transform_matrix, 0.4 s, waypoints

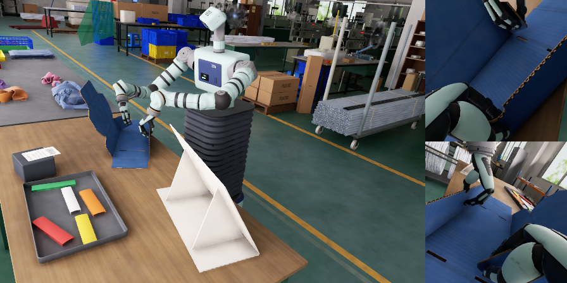R 558 -119 848, -13 30 -94, 69 72 13, 0, tips 12 33 103, 16 42 104, 3 44 105. L 557 59 841, -20 16 -97, -77 58 25, 0, tips 13 -30 104, 17 -39 103, 3 -40 104. Base. Camera 1388 1231 1462, -68 -61 -40, -70 71 10
right matrix: -0.716 0.686 -0.132 0.558 0.630 0.716 0.300 -0.119 0.300 0.131 -0.945 0.848; gripper: 0.000; thumb: 0.012 0.033 0.103; index: 0.016 0.042 0.104; middle: 0.003 0.044 0.105
left matrix: -0.602 -0.773 -0.200 0.557 -0.798 0.582 0.157 0.059 -0.005 0.254 -0.967 0.841; gripper: 0.000; thumb: 0.013 -0.030 0.104; index: 0.017 -0.039 0.103; middle: 0.003 -0.040 0.104
base: 0.000 0.000 0.000

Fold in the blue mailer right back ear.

right matrix: -0.602 0.798 -0.035 0.564 0.784 0.599 0.162 -0.102 0.150 0.070 -0.986 0.836; thumb: 0.016 0.055 0.093; index: 0.017 0.030 0.097; middle: 0.004 0.034 0.100
left matrix: -0.601 -0.772 -0.208 0.557 -0.800 0.579 0.161 0.061 -0.004 0.263 -0.965 0.834; thumb: 0.018 -0.065 0.082; index: 0.015 -0.020 0.090; middle: 0.005 -0.030 0.098
